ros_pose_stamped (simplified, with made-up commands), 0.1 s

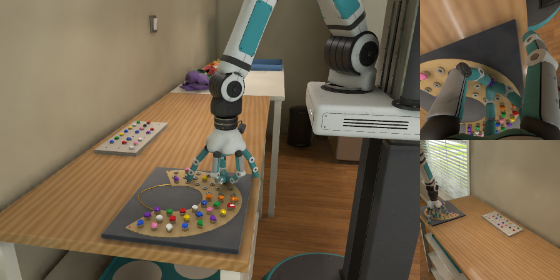R 381 251 27, 1 0 -100, -31 95 0, 8, tips 0 -12 133, 90 -29 145, 7 10 132, -7 10 132, -91 -29 144. Base. Camera 257 1076 444, 18 -92 -34, -98 -19 -1
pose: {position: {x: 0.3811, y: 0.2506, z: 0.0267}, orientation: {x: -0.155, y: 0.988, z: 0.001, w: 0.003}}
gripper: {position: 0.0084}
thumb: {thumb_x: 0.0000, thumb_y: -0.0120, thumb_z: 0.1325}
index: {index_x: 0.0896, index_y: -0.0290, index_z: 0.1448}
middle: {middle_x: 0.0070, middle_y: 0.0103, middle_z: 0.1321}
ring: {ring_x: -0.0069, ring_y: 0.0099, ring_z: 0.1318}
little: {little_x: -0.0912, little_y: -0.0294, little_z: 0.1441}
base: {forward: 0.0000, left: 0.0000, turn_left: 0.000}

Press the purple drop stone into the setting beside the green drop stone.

pose: {position: {x: 0.3806, y: 0.2504, z: 0.0174}, orientation: {x: -0.154, y: 0.988, z: 0.001, w: -0.003}}
gripper: {position: 0.0000}
thumb: {thumb_x: 0.0000, thumb_y: -0.0104, thumb_z: 0.1313}
index: {index_x: 0.0941, index_y: -0.0310, index_z: 0.1423}
middle: {middle_x: 0.0059, middle_y: 0.0083, middle_z: 0.1310}
ring: {ring_x: -0.0049, ring_y: 0.0084, ring_z: 0.1298}
little: {little_x: -0.0940, little_y: -0.0305, little_z: 0.1422}
base: {forward: 0.0002, left: 0.0000, turn_left: 0.000}
